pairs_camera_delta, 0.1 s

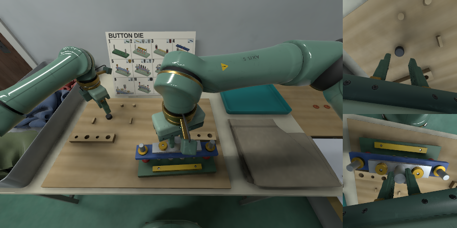R 16 78 382, 0 64 77, -92 29 -24, 24. L -283 -26 566, 0 64 77, 76 50 -42, 40. Base. Head 0 50. Camera 497, 0 -64 -77

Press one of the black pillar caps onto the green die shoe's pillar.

R: position x=+0 y=+0 z=-1 rotation rx=+0.0 ry=+5.5 rz=+6.5 grip=-24 | L: position x=+0 y=+0 z=+0 | base forward=+0 left=+0 turn_left=+0.0 | head pan=-0.1 tilt=+0.0
